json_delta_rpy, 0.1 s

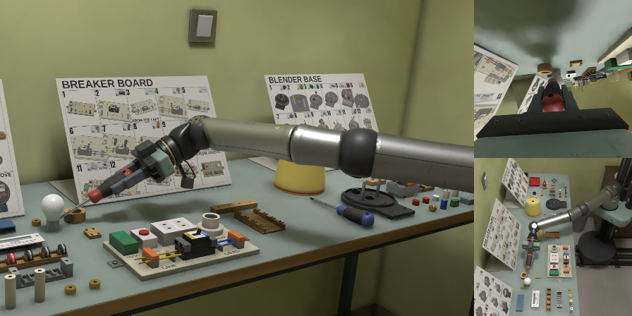R 913 -79 79, 73 48 -48, -55 83 0, 33. Camera 601 1122 500, 5 -96 -27, -99 -7 9

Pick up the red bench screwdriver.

{"arm": {"position": {"x": -0.6, "y": 0.7, "z": -0.7}, "rotation": {"roll": 0.2, "pitch": -0.2, "yaw": 0.5}, "grip": 0.00}}
